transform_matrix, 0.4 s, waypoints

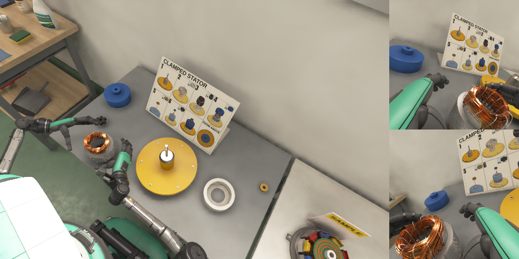R 368 216 84, 3 88 -48, 100 -1 5, 96, tips 16 -29 113, 21 123 113, 4 123 114, -13 123 111, -29 118 91. L 366 355 86, 3 -87 -49, -100 0 -6, 96, tips 16 30 113, 21 -123 113, 4 -123 115, -13 -123 111, -28 -116 93. Base. Camera 202 -225 932, 48 21 -85, 54 -84 10
right matrix: -0.040 0.999 0.033 0.368 0.483 -0.010 0.875 0.216 0.875 0.051 -0.482 0.084; gripper: 0.096; thumb: 0.016 -0.029 0.113; index: 0.021 0.123 0.113; middle: 0.004 0.123 0.114; ring: -0.013 0.123 0.111; little: -0.029 0.118 0.091
left matrix: -0.050 -0.998 0.031 0.366 -0.486 -0.003 -0.874 0.355 0.872 -0.059 -0.485 0.086; gripper: 0.096; thumb: 0.016 0.030 0.113; index: 0.021 -0.123 0.113; middle: 0.004 -0.123 0.115; ring: -0.013 -0.123 0.111; little: -0.028 -0.116 0.093
base: 0.000 0.000 0.000

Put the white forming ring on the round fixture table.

right matrix: -0.041 0.999 0.030 0.368 0.492 -0.006 0.871 0.214 0.870 0.050 -0.491 0.088; thumb: 0.015 -0.029 0.113; index: 0.021 0.122 0.114; ring: -0.013 0.124 0.111; little: -0.029 0.120 0.091
left matrix: -0.051 -0.998 0.031 0.365 -0.507 -0.001 -0.862 0.358 0.860 -0.060 -0.506 0.090; thumb: 0.015 0.029 0.113; index: 0.021 -0.122 0.113; middle: 0.004 -0.123 0.114; ring: -0.012 -0.123 0.110; little: -0.029 -0.119 0.091
base: 0.000 0.000 -0.001
